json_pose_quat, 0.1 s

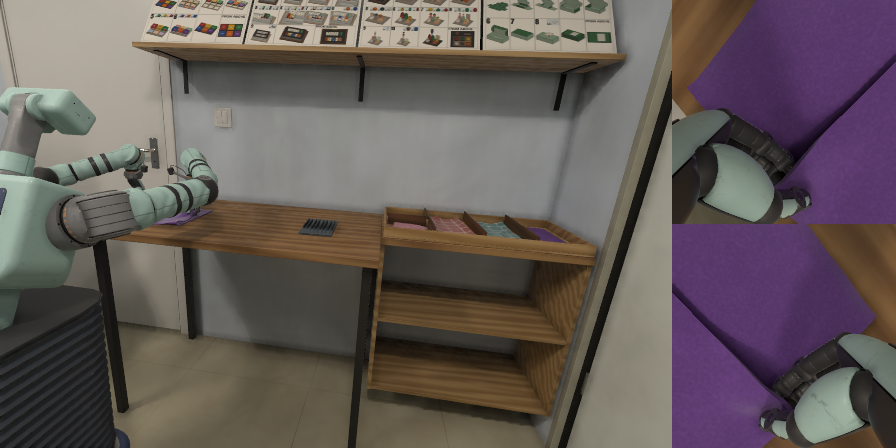R 659 -117 826, -60 -1 -80, 80 1 -60, 2, tips 12 32 104, 18 47 105, 4 47 105. L 657 117 827, -61 1 -79, -79 1 61, 7, tips 13 -30 104, 18 -49 105, 4 -50 105. Base. Camera -485 -846 1158, 95 13 -27, 15 -99 6
{"right": {"position": [0.659, -0.117, 0.826], "rotation": [0.221, -0.666, -0.676, 0.226], "gripper": 0.002, "thumb": [0.012, 0.032, 0.104], "index": [0.018, 0.047, 0.105], "middle": [0.004, 0.047, 0.105]}, "left": {"position": [0.657, 0.117, 0.827], "rotation": [0.226, 0.664, -0.675, -0.229], "gripper": 0.007, "thumb": [0.013, -0.030, 0.104], "index": [0.018, -0.049, 0.105], "middle": [0.004, -0.050, 0.105]}, "base": [0.000, 0.000, 0.000]}

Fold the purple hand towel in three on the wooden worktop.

{"right": {"position": [0.660, -0.118, 0.826], "rotation": [0.210, -0.670, -0.679, 0.215], "gripper": 0.012, "thumb": [0.014, 0.027, 0.103], "index": [0.017, 0.055, 0.104], "middle": [0.004, 0.052, 0.105]}, "left": {"position": [0.657, 0.117, 0.826], "rotation": [0.214, 0.668, -0.679, -0.217], "gripper": 0.014, "thumb": [0.013, -0.026, 0.104], "index": [0.018, -0.053, 0.105], "middle": [0.004, -0.053, 0.105]}}
